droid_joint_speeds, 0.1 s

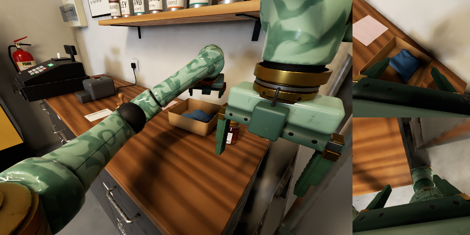R joints 142 -1 -93 84 -88 110 -131, 405 80 1089, 0 0 -100, 0 -100 0, 110. L joints 95 35 -49 75 74 -120 -89, 723 367 1052, 58 36 -73, 52 -86 -1, 110. Torso joints 211. Camera 192 61 1270, 65 58 -49, 67 -75 0

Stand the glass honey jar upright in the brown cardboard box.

[0.00, -0.01, 0.00, -0.01, 0.00, 0.00, -0.01, 0.00, 0.08, -0.09, 0.09, 0.39, 0.74, -0.54, 0.21, 0.00, 0.000]
